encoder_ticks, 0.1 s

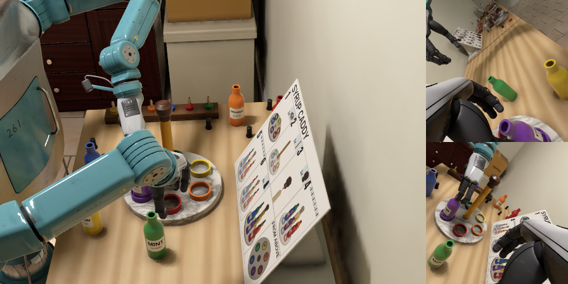R joints 91 43 -76 89 109 -72 -40, 510 -145 247, 0 0 -100, 11 99 0, 59, tips 15 10 124, 21 84 125, 4 84 125. L joints 104 44 -112 137 51 -46 50, 357 64 155, 3 -1 -100, -52 85 -2, 45, tips 15 -17 125, 23 -77 125, 6 -77 125. Torso joints 326. Base. Camera 789 -874 1026, -20 74 -64, 97 23 -4
3088,2536,1185,3059,3292,1234,1593,59,15,10,124,21,84,125,4,84,125,3235,2548,769,3607,2624,1523,2620,45,15,-17,125,23,-77,125,6,-77,125,326,0,0,2048

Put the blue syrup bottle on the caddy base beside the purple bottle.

3088,2536,1185,3059,3292,1234,1593,60,15,10,124,21,84,125,4,84,125,3291,2550,768,3602,2740,1548,2544,46,15,-16,125,23,-77,126,6,-77,125,326,0,0,2048
